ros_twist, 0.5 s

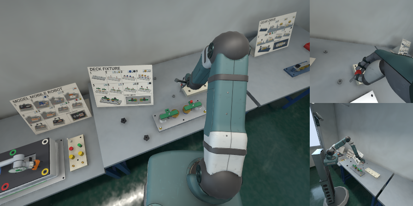R 637 8 178, 13 24 -96, 93 -36 4, 9, tips 15 33 124, 25 57 125, 7 57 126. Base. Head 2 58. Camera 9 175 947, 53 2 -85, 3 -100 0

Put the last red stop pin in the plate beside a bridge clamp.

twist: {linear: {x: -0.194, y: 0.122, z: 0.029}, angular: {x: 0.00, y: -0.01, z: 0.25}}
gripper: {position: 0.000}
thumb: {thumb_x: 0.000, thumb_y: 0.000, thumb_z: 0.000}
index: {index_x: 0.000, index_y: 0.000, index_z: 0.000}
middle: {middle_x: 0.000, middle_y: 0.000, middle_z: 0.000}
cmd_vel: {linear: {x: 0.000, y: 0.000}, angular: {z: 0.000}}
head: {pan: 0.00, tilt: 0.00}
